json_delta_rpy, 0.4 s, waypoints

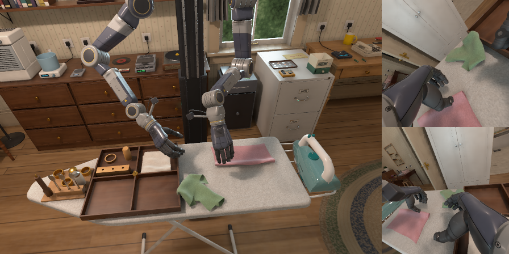R 427 -96 988, 0 82 -57, 100 0 0, 78, tips 15 0 124, 21 93 126, 4 93 126, -12 94 122, -28 95 107. L 485 60 952, 0 14 -99, -100 0 0, 36, tips 15 -21 124, 21 -72 125, 4 -72 125, -13 -73 122, -27 -74 110. Base. Camera 1123 -77 1649, -77 3 -64, 8 100 -5

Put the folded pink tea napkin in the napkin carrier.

{"right": {"thumb": {"thumb_x": 0.1, "thumb_y": 0.1, "thumb_z": 0.0}, "index": {"index_x": 0.0, "index_y": 0.2, "index_z": 0.0}, "middle": {"middle_x": 0.1, "middle_y": -0.6, "middle_z": -0.1}, "ring": {"ring_x": 0.0, "ring_y": 0.2, "ring_z": 0.0}, "little": {"little_x": 0.1, "little_y": -0.3, "little_z": -0.2}}, "left": {"position": {"x": -10.4, "y": -0.9, "z": -55.3}, "rotation": {"roll": 0.0, "pitch": 0.4, "yaw": -3.8}, "thumb": {"thumb_x": 0.1, "thumb_y": 0.2, "thumb_z": 0.0}, "index": {"index_x": 0.0, "index_y": -0.1, "index_z": 0.0}, "middle": {"middle_x": 0.0, "middle_y": -0.5, "middle_z": -0.1}, "little": {"little_x": 0.0, "little_y": -0.2, "little_z": 0.0}}}
